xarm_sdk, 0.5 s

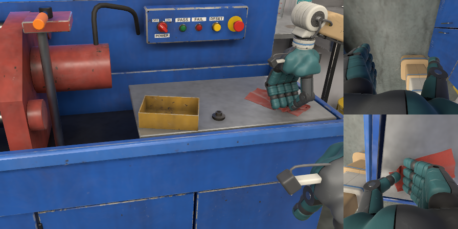R 407 -344 31, 2 -1 -100, 23 -97 1, 6, tips 0 -14 176, 43 18 182, 14 18 182, -14 18 182, -43 18 182. L 660 242 87, 0 0 -100, 0 -100 0, 156, tips 0 97 180, 43 -93 183, 14 -93 183, -14 -93 183, -43 -93 183. Camera 968 536 495, -18 -87 -46, -98 20 1
right.set_servo_cartesian([407.4, -343.8, 31.3, 179.4, -0.9, 13.1])
right.set_gripper_position(31)
right.move_thumb(0.0, -13.7, 176.1)
right.move_index(42.7, 17.7, 182.0)
right.move_middle(14.2, 17.7, 182.0)
right.move_ring(-14.2, 17.7, 182.0)
right.move_little(-42.7, 17.7, 182.0)
left.set_servo_cartesian([659.6, 241.8, 87.2, -179.8, 0.1, 0.0])
left.set_gripper_position(850)
left.move_thumb(0.0, 96.6, 180.2)
left.move_index(42.7, -93.4, 183.4)
left.move_middle(14.2, -93.4, 183.4)
left.move_ring(-14.2, -93.4, 183.4)
left.move_little(-42.7, -93.4, 183.4)

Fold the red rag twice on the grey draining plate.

right.set_servo_cartesian([407.4, -343.8, 31.2, 179.4, -0.9, 13.1])
right.set_gripper_position(77)
right.move_thumb(0.0, -20.7, 179.5)
right.move_index(42.7, 18.7, 183.0)
right.move_middle(14.2, 18.7, 183.0)
right.move_ring(-14.2, 18.7, 183.0)
right.move_little(-42.7, 18.7, 183.0)
